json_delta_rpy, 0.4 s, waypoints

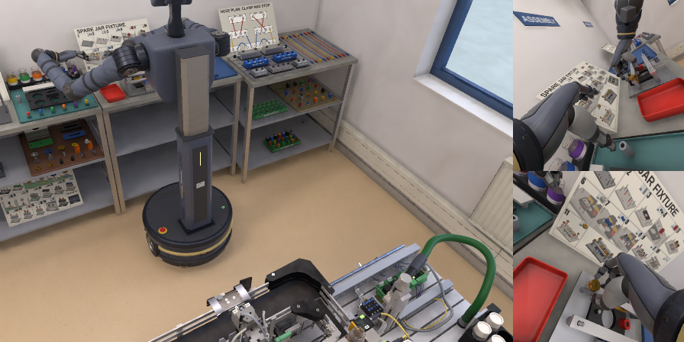R 527 116 90, 0 0 -100, 100 -4 0, 17, tips 12 24 124, 18 68 126, 7 45 69, -10 42 61, -21 41 56. L 581 328 143, 15 -48 -86, -25 83 -50, 96, tips 15 12 123, 21 -106 124, 4 -106 125, -13 -107 122, -28 -104 102. Base. Camera -1597 701 1247, 61 -45 -65, -53 -84 8

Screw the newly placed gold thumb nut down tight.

{"right": {"position": {"x": 0.0, "y": -0.4, "z": 0.3}, "grip": 0.01, "thumb": {"thumb_x": -10.3, "thumb_y": 12.4, "thumb_z": 0.0}, "index": {"index_x": 11.0, "index_y": -11.3, "index_z": -0.6}, "middle": {"middle_x": 0.0, "middle_y": -0.1, "middle_z": -0.4}, "ring": {"ring_x": 0.0, "ring_y": 0.0, "ring_z": -0.7}, "little": {"little_x": -0.1, "little_y": 0.0, "little_z": -0.3}}, "left": {"position": {"x": 0.0, "y": -0.1, "z": 0.0}}}
